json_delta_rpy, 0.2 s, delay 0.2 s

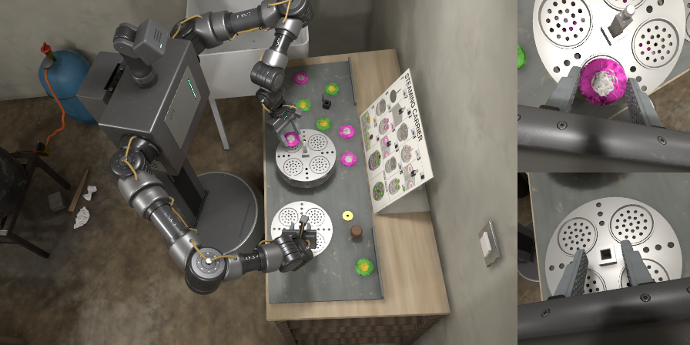R 544 -202 67, -15 69 -71, 98 21 0, 43. L 448 92 152, 31 -17 -94, -48 -88 0, 56. Camera 744 -729 1506, -24 43 -87, 96 26 -14

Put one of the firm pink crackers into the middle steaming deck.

{"left": {"position": {"x": -0.6, "y": 0.1, "z": -6.1}, "grip": 0.47}}
